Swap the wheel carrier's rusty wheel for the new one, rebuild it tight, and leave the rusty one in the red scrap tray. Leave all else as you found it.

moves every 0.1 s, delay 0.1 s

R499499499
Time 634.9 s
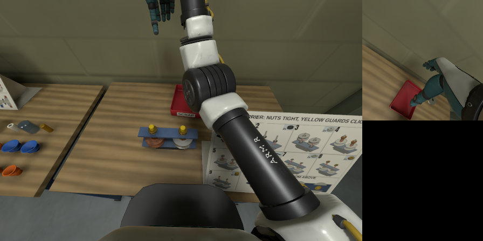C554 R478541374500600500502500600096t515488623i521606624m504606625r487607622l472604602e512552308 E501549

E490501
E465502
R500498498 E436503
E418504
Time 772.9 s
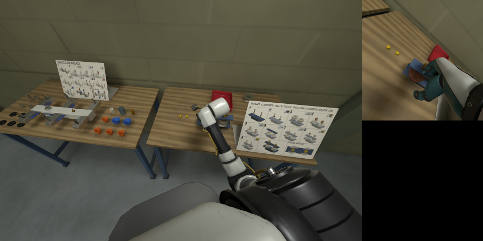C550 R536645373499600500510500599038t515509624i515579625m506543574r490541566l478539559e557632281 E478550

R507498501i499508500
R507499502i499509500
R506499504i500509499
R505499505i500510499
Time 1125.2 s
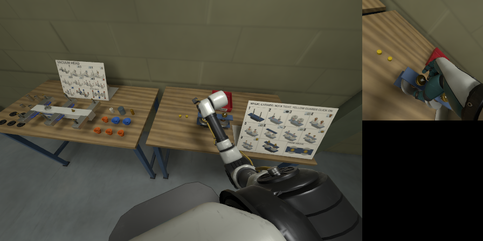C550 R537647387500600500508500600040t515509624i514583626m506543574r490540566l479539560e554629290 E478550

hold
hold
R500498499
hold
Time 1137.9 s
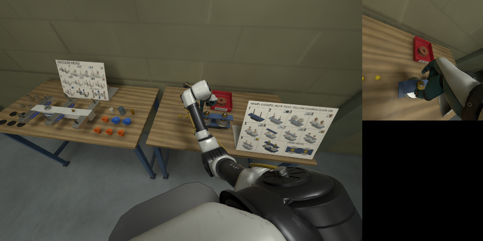C550 R532638391500600500561500579033t515514624i515580626m506543574r490540566l479539560e531625300 E478550

R474506515500484500500
R473512515501483500500
R473516514501483500500
R473522513501484500500
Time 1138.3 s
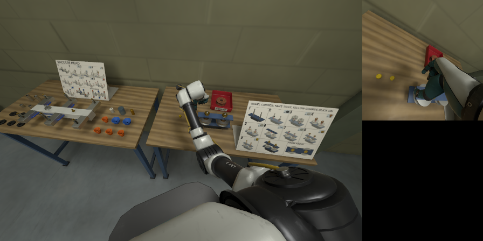C550 R521642397500600500541500591032t515514624i515580626m506543574r490540566l479539560e526623302 E478550

R475526512500485500500
R478529510500487501500
R482530507501489501500
R486531505501491500500
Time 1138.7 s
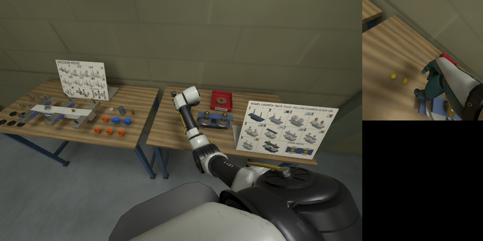C550 R512654403500600499522501598032t515514624i515580626m506543574r490540566l479539560e523622302 E478550

R489530504501493500500
R492526504501494500500
R494522502501495501500
R496513500
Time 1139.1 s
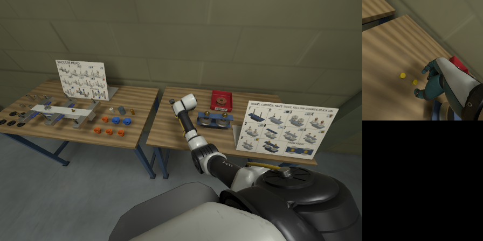C550 R507666405500600500511500599032t515514624i515580626m506543574r490540566l479539560e521622302 E478550

R499504499
R500499499500500500500
hold
hold
hold
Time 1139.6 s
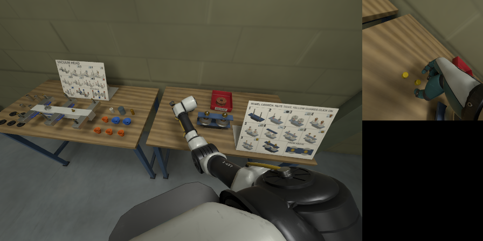C550 R507669405499600500510500600032t515514624i515580626m506543574r490540566l479539560e521622302 E478550

hold
R500497499
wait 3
R500500499t500505500i500495500
R501503499
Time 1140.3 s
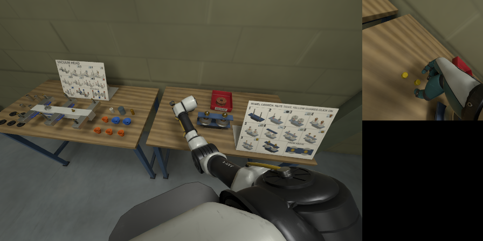C550 R507669405499600500510500600032t515514624i515580626m506543574r490540566l479539560e521622302 E478550

R501505498i500494500
R500506498t500504500i500494500
R500506498
R500505499t500503500
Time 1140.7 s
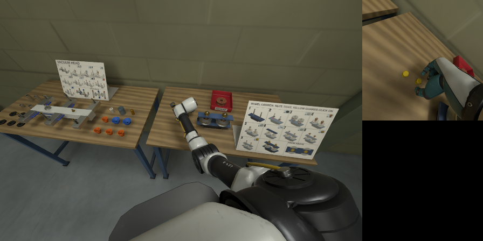C550 R507672405499600500510500600023t515520624i515572626m506543574r490540566l479539560e522622302 E478550

Rt500502500i500496499
Rt500510498i501489497m500500498r500500498l500500498
Rt500503499i500497499m499500500r500500501l501500500
Rt500499501i500504501m500500501r500500501
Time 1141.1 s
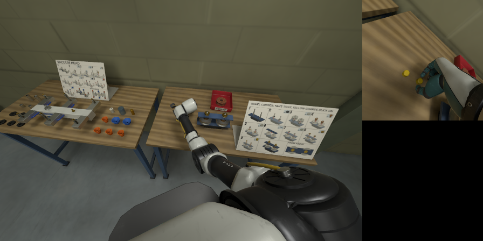C550 R507673405499600500510500600012t515526623i516564624m506543573r490540565l479539559e522622302 E478550

Rl500500501
Rt500498501
hold
Ri499501500
hold
R499499498
hold
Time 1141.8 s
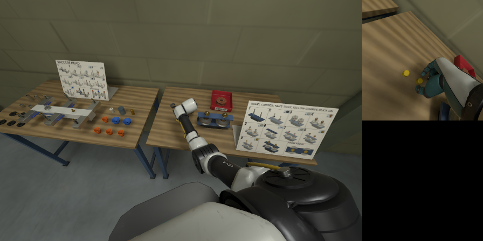C550 R508673405499600500510500600018t515523625i515570625m506543575r490540566l479539560e522622302 E478550

R499500499
R499500499
hold
hold
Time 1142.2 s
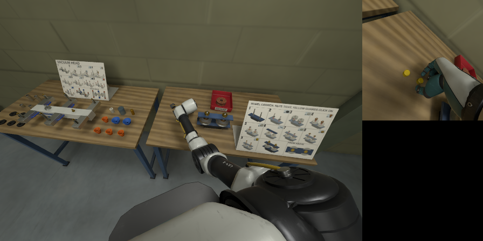C550 R507674405499600500510500600018t515523625i515570625m507543575r490540566l479539560e522622302 E478550

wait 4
Rt500506500i500495500
hold
Rt500505500i500494500
Rt500505500i501494500
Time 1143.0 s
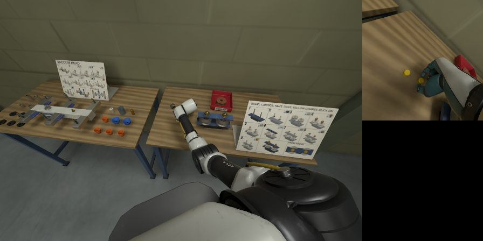C550 R507674405499600500510500600013t515528625i515567626m507543575r490540566l479539560e522622302 E478550

Rt500504500i501494500
Rt500505500i501494500
Rt500501500i500498500
Rt500505498i500495498m500500499r500500499l500500499
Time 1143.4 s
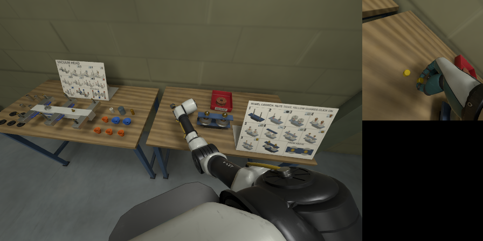C550 R507674405499600500510500600006t515532625i516561626m507543575r490540566l479539560e522622302 E478550

Rt500509497i501491497m500500497r500500497l501500497
hold
Rt500509498m500500497r500500497l501501497
Rm500500497r500500497l501500497
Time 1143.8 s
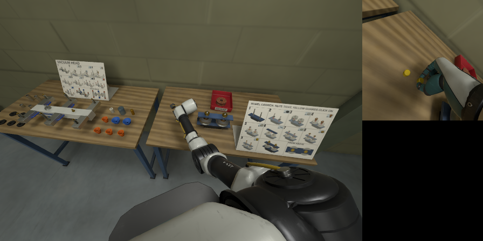C550 R507674405499600500510500600004t515533624i516560625m507543572r490540563l479539557e522622302 E478550

Rm500500497r500500497l500500498
Rm500500497r500500497l500500498
hold
Rm500500497r500501497l500501498
hold
